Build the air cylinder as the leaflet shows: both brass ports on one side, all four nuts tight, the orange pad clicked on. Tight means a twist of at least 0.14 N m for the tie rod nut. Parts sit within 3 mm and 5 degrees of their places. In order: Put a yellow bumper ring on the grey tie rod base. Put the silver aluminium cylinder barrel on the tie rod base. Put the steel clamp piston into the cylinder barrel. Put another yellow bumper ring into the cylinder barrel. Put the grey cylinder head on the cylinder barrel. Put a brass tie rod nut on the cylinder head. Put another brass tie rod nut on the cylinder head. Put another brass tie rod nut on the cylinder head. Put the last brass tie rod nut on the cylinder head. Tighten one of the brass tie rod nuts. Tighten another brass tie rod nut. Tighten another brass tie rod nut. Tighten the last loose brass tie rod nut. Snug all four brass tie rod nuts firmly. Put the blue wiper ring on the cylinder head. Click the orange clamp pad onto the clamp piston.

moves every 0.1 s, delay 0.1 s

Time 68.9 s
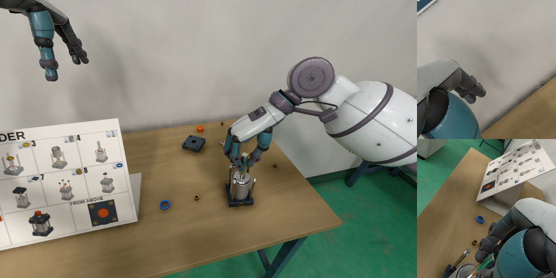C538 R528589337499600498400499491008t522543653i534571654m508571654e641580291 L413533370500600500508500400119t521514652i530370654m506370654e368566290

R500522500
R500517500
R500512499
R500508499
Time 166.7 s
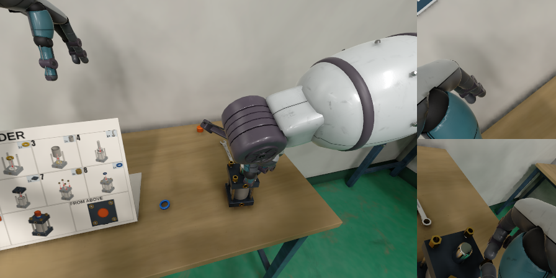C538 R536596330500600500571500570000t525544633i528572635m509556578e626508308 L413533370500600500508500400119t521514652i530370654m506370654e368566290

R501503501
hold
R499502500
R499502499
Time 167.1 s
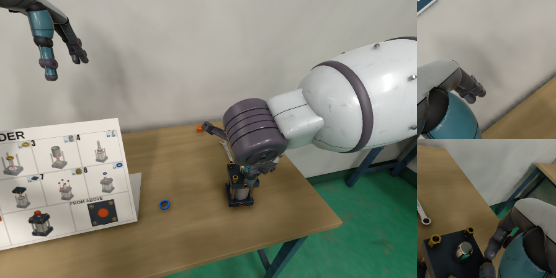C538 R537597330500600500571500570000t525544633i528572635m509556578e626509308 L413533370500600500508500400119t521514652i530370654m506370654e368566290

hold
R499501500
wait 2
Rt500503499i500496498
Rt500499500i500499500
Ri500501500
R500500500
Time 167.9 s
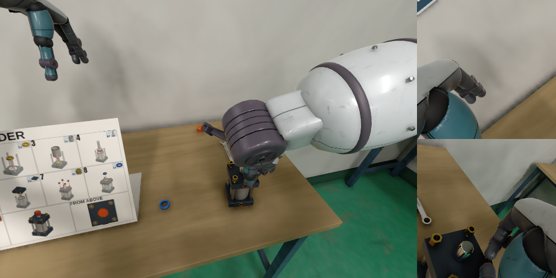C538 R536597330500600500571500570001t525543633i527573636m509556578e626510309 L413533370500600500508500400119t521514652i530370654m506370654e368566290

Rt500499500i500501500
Rt500498500i500501500
Rt501495500i500504499
Ri500504499
Rt500498500m500499504
Rt499500500i499501500m500499507
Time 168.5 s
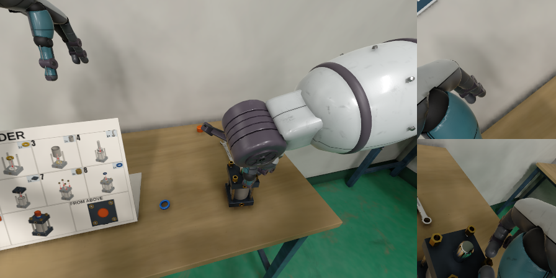C538 R536597330500600500571500570007t526539633i527577635m509556578e626510309 L413533370500600500508500400119t521514652i530370654m506370654e368566290

Rm500500507
Rt499500500m500500508
Rm500500507
Rm500499506
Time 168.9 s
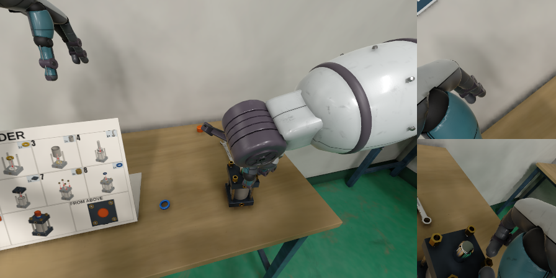C538 R537597330500600500571500570008t525539633i526578635m509555587e626510309 L413533370500600500508500400119t521514652i530370654m506370654e368566290

hold
hold
R500493500
R500485500
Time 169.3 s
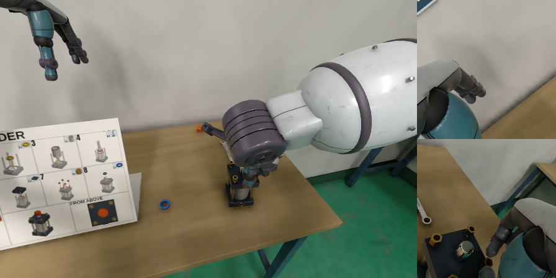C538 R537597330500600500571500570007t525538633i526578635m509554592e626510309 L413533370500600500508500400119t521514652i530370654m506370654e368566290

R500477500e502486493
R500473500e502483492
R500477500
R500485500
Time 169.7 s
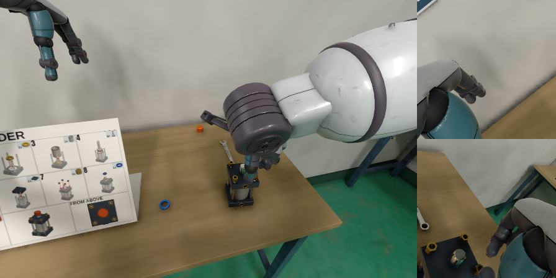C538 R537589330500600500571500570007t525538633i526578635m509554592e627505306 L413533370500600500508500400119t521514652i530370654m506370654e368566290

R500494500
hold
hold
hold
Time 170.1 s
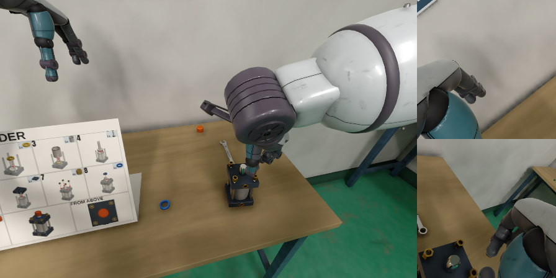C538 R537585330500600500571500570007t525538633i526578635m509554592e627503305 L413533370500600500508500400119t521514652i530370654m506370654e368566290

R500499500
R500495500e503512503 L500495499e500495500
R500488500501500500500e506522505 L500487499e501488499
R501481500e507523505 L500477499501500500500e502480499
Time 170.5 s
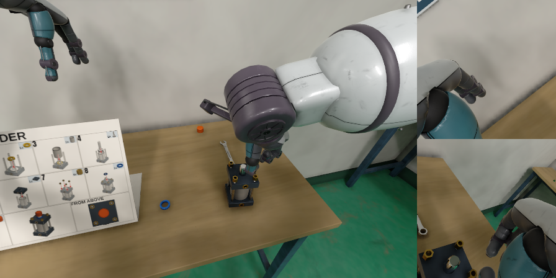C538 R536585331500600500571500570007t525538633i526578635m509554592e628506306 L413533371500600500508500400119t521514652i530370654m506370654e368567290

R501474500e506517503 L501471499e503475500
R500471500e504514502 L501469499e505474501
R500471500e502505500 L500470499e505474500
R500475501501500500500e501494498 L500474499e504476497
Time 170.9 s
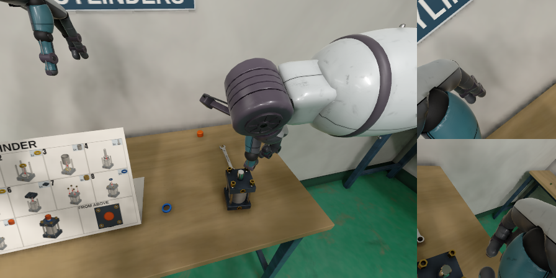C538 R536583333500600501571500570007t525538633i526578635m509554592e630523310 L413530373500600501508501400119t521514652i530370654m506370654e369566293

R500477500e500485496 L500477499500500500500e503477496
R500478500e500482495 L500478500501500500500e503478495
R500478499e500482494 L500477500e503477495
R500480500e500482494 L500478500e504477494
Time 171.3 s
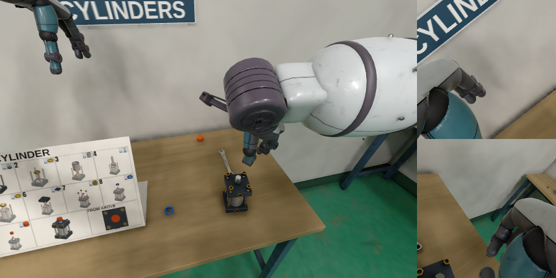C538 R536584338500600502571499570007t525538633i526578635m509554592e630529312 L412531377500600501508501400119t521514652i530370654m506370654e370567296

R500480500e500483493 L500480500e505477494
R500483500e500485492 L500485501499500500500e505480492
R500490500499500500500e499486492 L500493502e505485490
R500500500 L500502503499500500500e504495493
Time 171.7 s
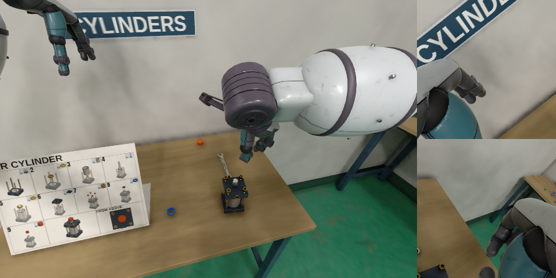C538 R535588344500600501571499570007t525538633i526578635m509554592e629533316 L412535383500600501508501400119t521514652i530370654m506370654e371569300

R500504500499500500500 L499506502e503502498
L500505502
hold
hold
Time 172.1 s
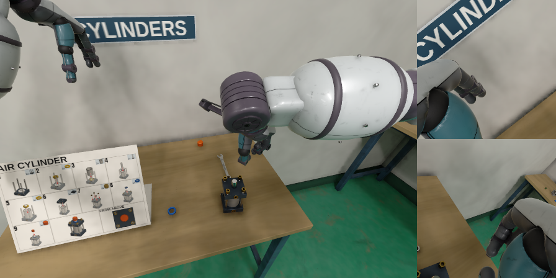C539 R535591345500600500571500570007t525538633i526578635m509554592e629534316 L412539386500600500508500400119t521514652i530370654m506370654e373572300

L500498498
Li499500500m500506500
Li496500500m500535495
R500500501 Li494500499m501565470
